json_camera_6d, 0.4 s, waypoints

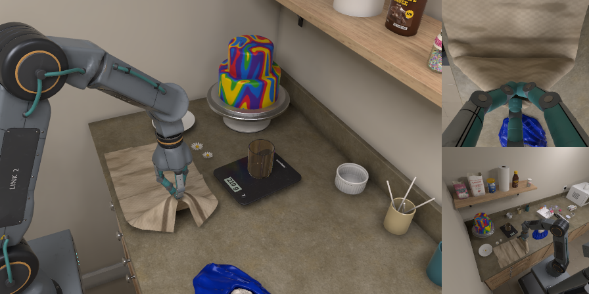R -114 110 1040, 2 81 58, 100 4 -8, 0, tips 0 -4 148, 4 5 149, -10 6 147. Camera 844, 1 -78 -62
{"arm": {"position": [-0.114, 0.110, 1.040], "rotation": [0.085, -0.581, 0.809, 0.996, 0.036, -0.079], "gripper": 0.000, "thumb": [0.000, -0.004, 0.148], "index": [0.004, 0.005, 0.149], "middle": [-0.010, 0.006, 0.147]}}

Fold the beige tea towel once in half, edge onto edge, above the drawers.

{"arm": {"position": [-0.147, 0.012, 1.052], "rotation": [0.098, -0.484, 0.870, 0.993, -0.008, -0.116], "gripper": 0.040, "thumb": [0.000, 0.025, 0.128], "index": [-0.030, -0.017, 0.116], "middle": [0.021, -0.012, 0.120]}}
